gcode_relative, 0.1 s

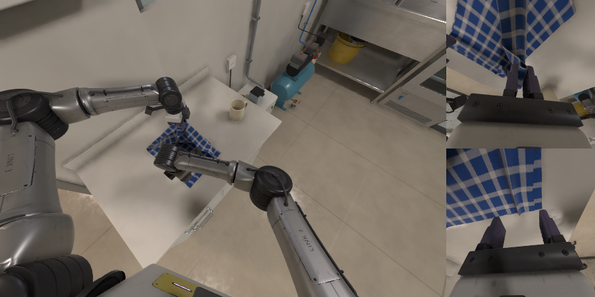R 339 244 75, 0 -1 -100, -38 -93 1, 64. L 524 309 163, 0 0 -100, 98 20 0, 13. Base. Head 18 64. Camera 219 19 697, 42 14 -90, 31 -95 0

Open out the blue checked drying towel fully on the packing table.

T2 G91 G1 X-0.8 Y0.2 Z-0.2 A0.1 B-0.4 C-0.4 S6.5
